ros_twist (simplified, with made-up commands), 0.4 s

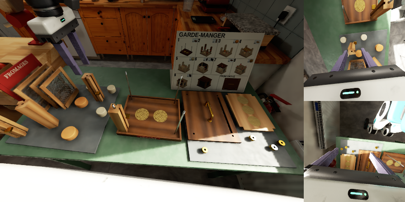R 260 -404 294, 0 0 -100, 0 100 0, 128. L 486 314 233, -1 -1 -100, -100 -2 1, 56. Base. Head 6 53. Camera 144 7 497, 60 6 -80, 10 -99 0

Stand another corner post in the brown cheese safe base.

right_twist: {linear: {x: 0.000, y: 0.000, z: 0.000}, angular: {x: 0.00, y: 0.00, z: 0.00}}
right_gripper: {position: 0.128}
left_twist: {linear: {x: 0.032, y: 0.035, z: -0.128}, angular: {x: 0.00, y: 0.00, z: 0.00}}
left_gripper: {position: 0.056}
cmd_vel: {linear: {x: 0.000, y: 0.000}, angular: {z: 0.000}}
head: {pan: 0.00, tilt: 0.00}
